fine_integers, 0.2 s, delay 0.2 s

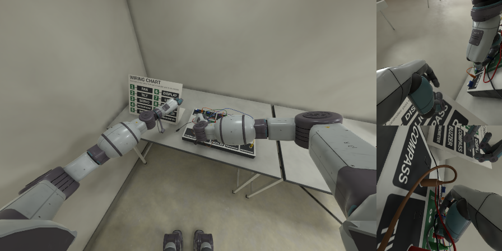R 732 -146 57, 48 -66 -58, 84 54 7, 0, tips 23 44 132, 28 70 135, 9 55 84. L 791 73 153, 76 -30 -58, -28 65 -70, 6, tips 24 -39 133, 27 -77 135, 9 -54 93. Base. Head 0 51. Camera 133 0 740, 63 0 -78, 0 -100 0
73194,-14573,5721,11078,19342,-4792,0,2254,4407,13241,2751,7031,13547,897,5465,8448,79065,7302,15346,-7546,21761,-7708,618,2396,-3926,13315,2670,-7721,13527,883,-5448,9310,0,0,0,2,8880

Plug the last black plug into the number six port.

73204,-14505,5637,11084,19352,-4787,669,2441,3907,13311,2645,7701,13501,797,5465,9248,79070,7308,15261,-7552,21768,-7708,639,2387,-3842,13286,2641,-7776,13610,884,-5449,9320,2,2,4,-14,8850
